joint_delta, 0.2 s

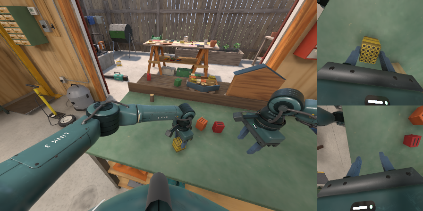R joints 71 80 -74 124 -94 89 -47, 353 -341 190, 1 0 -100, 100 1 1, 53. L joints 76 -9 -101 62 -99 76 6, 447 -112 60, 0 -1 -100, 92 39 0, 56. Torso joints 466. Base. Head 0 40. Camera 114 0 583, 77 0 -64, 0 -100 0

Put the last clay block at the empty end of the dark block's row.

L500500500500500500500465 B500500500
